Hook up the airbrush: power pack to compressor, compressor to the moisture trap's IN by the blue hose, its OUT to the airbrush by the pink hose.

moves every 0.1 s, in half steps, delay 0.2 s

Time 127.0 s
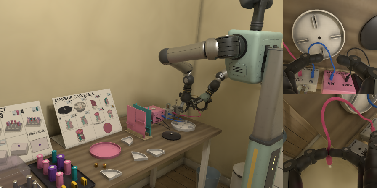C515 R617656720449586491417449480001t500487630i523584643m500506630r477577645e715549730 L583645670497600502438500421023t500521629i523397629m500481630r477398629e540544622

R444506483485460531500t500510493m500488492 L484488432500486498500
R442512496483460529500t500509494m500490494 L488492445500488498500
R444516506482462525500t500507496i500505497m500493497 L493494461498492500500
R456516514487470519500t500508496m500492496 L499496480498496500500
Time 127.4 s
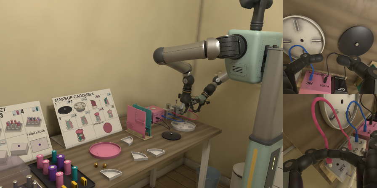C515 R604657716437570465441428464000t500489629i523584643m500502627r477577645e708553730 L579642654498600502448500415023t500521629i523397629m500481630r477398629e531542609

R465516518490480514500t500509495m500490495
R475514519493490507500t500510494m500488493 L502498498
R482510513m500487492
R489506508t500510494
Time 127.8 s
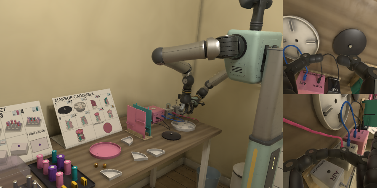C515 R594661720438557446459418461000t500490629i523588641m500502628r477577645e687562726 L578642650498600501450500413023t500521629i523397629m500481630r477398629e530542605

R494504503
hold
hold
hold
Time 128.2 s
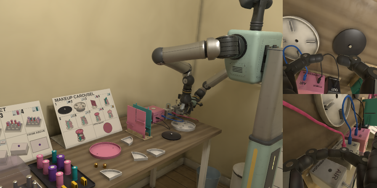C515 R592662721438557446459418461000t500490629i523588641m500502629r477577645e684564724 L578641650497600501450500413023t500521629i523397629m500481630r477398629e530541605

hold
hold
L499500494
hold
